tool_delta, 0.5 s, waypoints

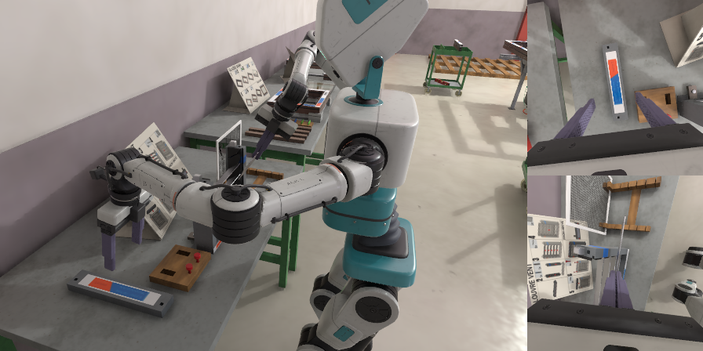R -11 514 1110, -43 89 14, 85 46 -28, 1. L -338 599 701, -19 98 6, 30 0 95, 95. Base. Camera 772, 1 47 88, 100 -2 0

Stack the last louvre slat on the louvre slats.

R405479476554500500499 L500500500500500500500 B500500500
